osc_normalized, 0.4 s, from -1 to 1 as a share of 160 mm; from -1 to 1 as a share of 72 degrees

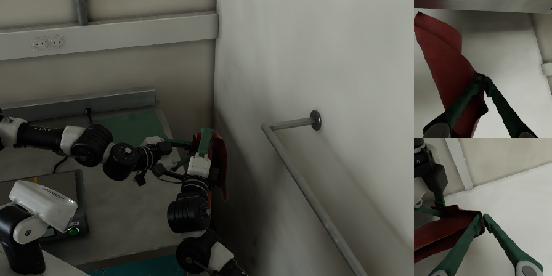R 719 -2 1174, 92 35 16, -11 -18 98, 2. L 784 70 1054, 89 -35 -30, 45 80 40, 2. Camera -129 -471 1878, 70 39 -59, 49 -87 2

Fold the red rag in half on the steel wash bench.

[-0.014, -0.130, -0.114, 0.045, 0.080, -0.013, 1.00, 0.100, -0.021, 0.052, 0.191, -0.081, -0.153, 0.98]
